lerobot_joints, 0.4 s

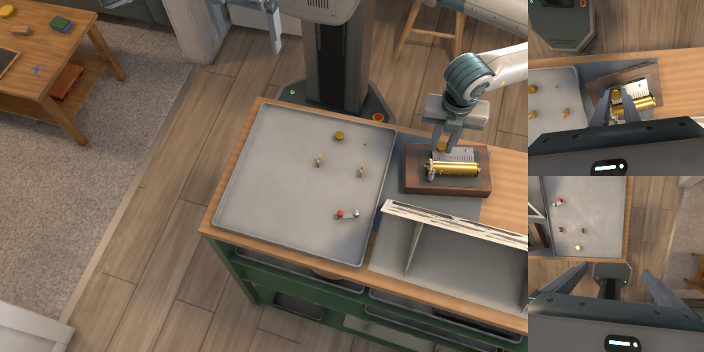R joints 109 11 -64 102 -63 114 -79, 442 11 1185, 0 0 -100, 0 -100 0, 128. L joints 40 83 -25 126 95 -105 -129, 406 477 941, 0 0 -100, -18 98 0, 24. Torso joints 626. Camera 1069 470 1955, -37 -31 -87, -43 89 -14
{"right_j1.pos": 109.4, "right_j2.pos": 11.0, "right_j3.pos": -63.5, "right_j4.pos": 101.6, "right_j5.pos": -63.0, "right_j6.pos": 113.7, "right_j7.pos": -79.1, "right_grip.pos": 100, "left_j1.pos": 39.9, "left_j2.pos": 82.8, "left_j3.pos": -24.9, "left_j4.pos": 126.3, "left_j5.pos": 94.6, "left_j6.pos": -105.3, "left_j7.pos": -129.1, "left_grip.pos": 19, "t1.pos": 625.8}

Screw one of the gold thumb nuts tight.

{"right_j1.pos": 109.4, "right_j2.pos": 11.0, "right_j3.pos": -63.5, "right_j4.pos": 101.6, "right_j5.pos": -63.0, "right_j6.pos": 113.8, "right_j7.pos": -79.1, "right_grip.pos": 100, "left_j1.pos": 40.0, "left_j2.pos": 82.3, "left_j3.pos": -24.9, "left_j4.pos": 126.3, "left_j5.pos": 94.2, "left_j6.pos": -106.0, "left_j7.pos": -144.4, "left_grip.pos": 16, "t1.pos": 625.7}
